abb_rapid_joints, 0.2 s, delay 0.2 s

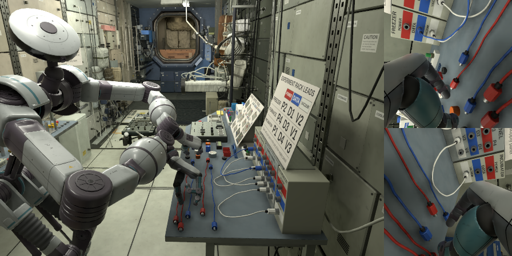R joints 95 38 -85 116 20 -112 54, 685 -179 69, 0 -65 -76, 100 0 0, 18, tips 21 31 153, 23 85 155, 9 54 93. L joints 105 49 -97 119 26 -101 59, 683 271 68, -1 64 -77, -100 0 1, 18, tips 22 -31 153, 23 -85 155, 8 -54 93. Torso joints 424. Base. Camera 746 -1047 653, -5 95 -32, 100 5 -1
T_ROB_R: MoveAbsJ [94.7,37.6,-84.9,116.2,20.4,-112.1,53.8], vmax, fine, tool0;
T_ROB_R: g_MoveTo 18.1;
T_ROB_R: Set_thumb [21.4,31.2,153.0];
T_ROB_R: Set_index [22.5,85.2,154.6];
T_ROB_R: Set_middle [8.7,54.4,93.0];
T_ROB_L: MoveAbsJ [105.2,48.7,-97.2,119.4,26.5,-101.4,58.5], vmax, fine, tool0;
T_ROB_L: g_MoveTo 18.4;
T_ROB_L: Set_thumb [21.8,-30.9,153.2];
T_ROB_L: Set_index [22.7,-85.4,154.9];
T_ROB_L: Set_middle [8.4,-53.9,92.6];
Set_torso [424.1];
Set_base [0.0,0.0,0.0];

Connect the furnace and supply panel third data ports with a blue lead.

T_ROB_R: MoveAbsJ [94.1,37.5,-85.3,115.2,19.8,-111.3,54.2], vmax, fine, tool0;
T_ROB_R: g_MoveTo 17.4;
T_ROB_R: Set_thumb [21.4,30.7,153.0];
T_ROB_R: Set_index [22.3,84.8,154.5];
T_ROB_R: Set_middle [8.4,54.2,93.0];
T_ROB_L: MoveAbsJ [104.4,47.7,-97.0,118.0,26.8,-102.9,60.1], vmax, fine, tool0;
T_ROB_L: g_MoveTo 18.2;
T_ROB_L: Set_thumb [21.6,-30.1,153.2];
T_ROB_L: Set_index [22.6,-85.3,154.8];
T_ROB_L: Set_middle [8.3,-54.0,92.9];
Set_base [0.1,0.0,0.0];
